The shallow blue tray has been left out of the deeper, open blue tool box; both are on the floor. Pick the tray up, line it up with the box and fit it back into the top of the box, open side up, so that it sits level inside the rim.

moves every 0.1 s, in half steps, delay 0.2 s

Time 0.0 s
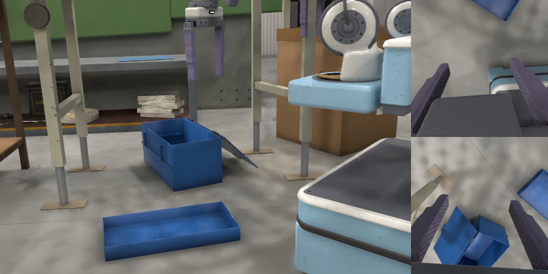C516 R576517568500600500434500424080e635425534 L501533489500600500566500576080e557426471

hold
R497504495
R491512487503498501495
R481530472
R470550455504496503495
R457572439501498502500
R439590426498500501494
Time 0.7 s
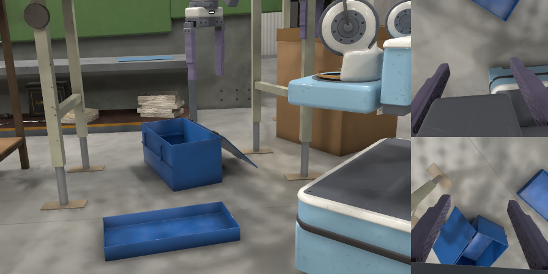C516 R575519566500600501435501424075e634425534 L501533489500600500566500576080e557426471

R428602422494504497500
R420608424491508491495
R419610434488512486500
R420610442486514482495
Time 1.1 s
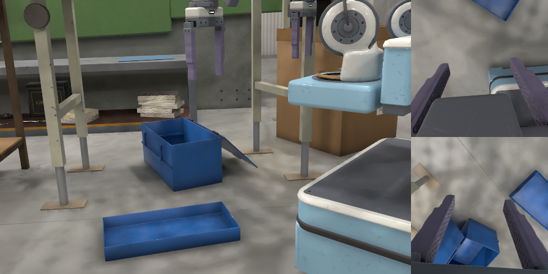C516 R566532555500600501435501424064e623425538 L501533489500600500566500576080e557426471

R420608449485516481500
R418606450486518478495
R414606457485520476500
R415608463485520476496
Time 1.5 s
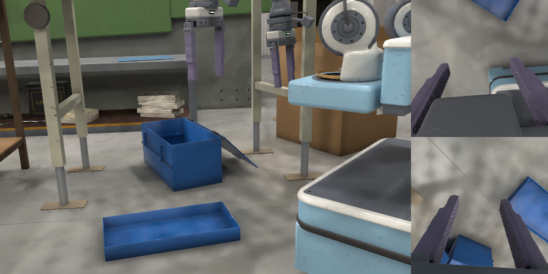C516 R552550545510599494430503429054e595433541 L501533489500600500566500576080e557426471

R413606466485520476500
R409602468484520479500
R411598472484522481500
R414598477483524484500
